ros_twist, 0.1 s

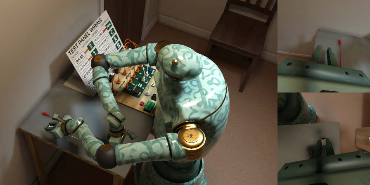R 333 69 50, -12 30 -95, 41 89 23, 15. L 660 -94 67, 69 -45 -57, -56 -83 -3, 23. Base. Camera 478 859 1433, -16 -63 -76, -99 14 9

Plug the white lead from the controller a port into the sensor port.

right_twist: {linear: {x: -0.034, y: 0.013, z: 0.008}, angular: {x: -0.13, y: -0.24, z: 0.11}}
right_gripper: {position: 0.000}
left_twist: {linear: {x: -0.043, y: -0.095, z: -0.085}, angular: {x: 0.00, y: 0.00, z: 0.00}}
left_gripper: {position: 0.023}
cmd_vel: {linear: {x: 0.000, y: 0.000}, angular: {z: 0.00}}
